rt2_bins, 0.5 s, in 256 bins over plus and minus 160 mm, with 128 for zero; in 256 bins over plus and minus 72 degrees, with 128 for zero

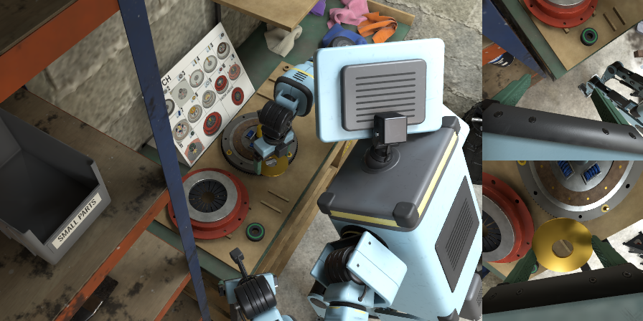R 426 38 142, 0 0 -100, -34 -94 0, 96. L 289 398 154, 33 -35 -88, -72 -70 0, 110. Base. Camera 89 724 1237, 31 -48 -82, -84 -55 0

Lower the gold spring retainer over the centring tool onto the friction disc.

0 180 73 133 128 128 128 55 128 128 128 128 128 128 0 128 128 128
